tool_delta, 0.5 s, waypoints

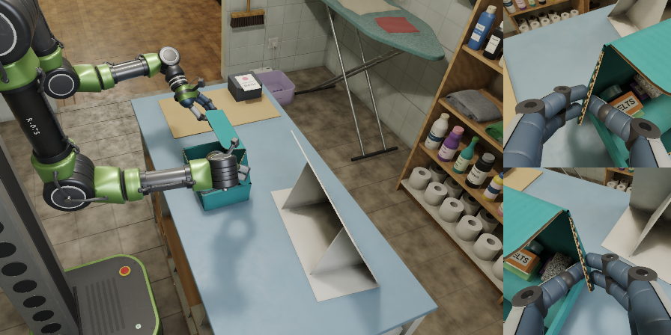R 15 853 882, 46 68 57, 80 -4 -59, 0, tips 0 -8 144, 12 6 145, -12 9 146. L -88 852 1135, 72 69 -9, -17 4 -99, 0, tips 0 6 144, 12 -8 146, -12 -12 146. Base. Camera 1025, 4 69 72, 100 -6 0

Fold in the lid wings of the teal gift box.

R500471500487515541500t500508496i500493497m500492497 L501534500517516457500t500493497i500506497m500510496 B501500500
